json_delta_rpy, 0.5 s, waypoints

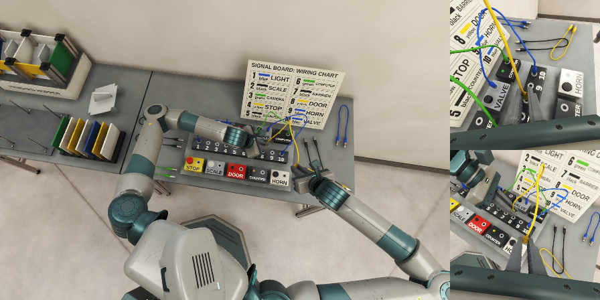R 528 -158 205, 41 40 -82, 71 -71 0, 12. L 597 -9 95, 42 -43 -80, -71 -70 0, 13. Base. Camera 150 -53 1157, 30 17 -94, 50 -87 0

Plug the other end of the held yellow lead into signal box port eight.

{"right": {"position": {"x": 0.2, "y": 0.8, "z": 0.0}, "rotation": {"roll": 0.3, "pitch": 0.7, "yaw": -0.4}, "grip": 0.00}, "left": {"position": {"x": 0.9, "y": -0.5, "z": -19.2}, "grip": 0.00}}
